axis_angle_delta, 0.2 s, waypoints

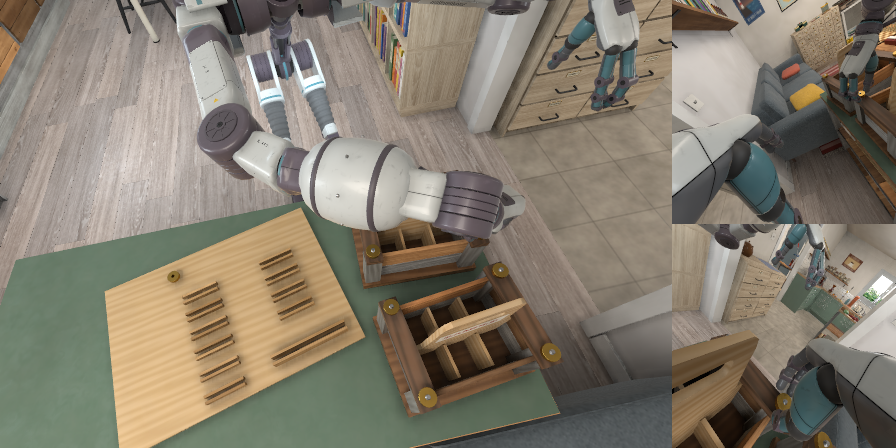R 867 199 913, 0 5 -100, -14 99 5, 30, tips 22 32 153, 34 83 154, 9 83 154. L 680 498 1046, 0 1 -100, -100 -1 0, 119, tips 21 14 152, 30 -130 154, 6 -130 154. Camera 1088 -155 1523, -49 11 -86, 34 94 -7

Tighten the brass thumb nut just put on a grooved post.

right position: -0.1 -0.1 -0.1; rotation: -0.08 0.02 1.00 13.0; gripper: 1.3; thumb: -0.1 1.0 0.0; index: 0.0 -1.0 0.0; middle: 0.0 -1.0 0.0
left position: 0.0 0.0 0.0; rotation: -0.86 -0.49 -0.15 0.1
